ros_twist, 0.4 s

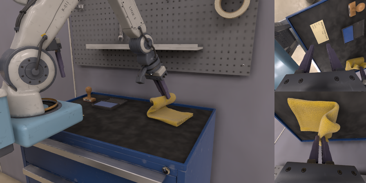R 730 -365 1043, 49 -20 -85, 30 95 -5, 7. L 516 3 1132, 11 -9 -99, 95 -28 13, 40. Camera -28 -651 1272, 85 47 -25, 48 -88 -2

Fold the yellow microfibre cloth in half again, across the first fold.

right_twist: {linear: {x: -0.008, y: -0.032, z: -0.050}, angular: {x: 0.01, y: 0.05, z: -0.04}}
right_gripper: {position: 0.004}
left_twist: {linear: {x: 0.000, y: 0.000, z: 0.000}, angular: {x: 0.00, y: 0.00, z: 0.00}}
left_gripper: {position: 0.040}
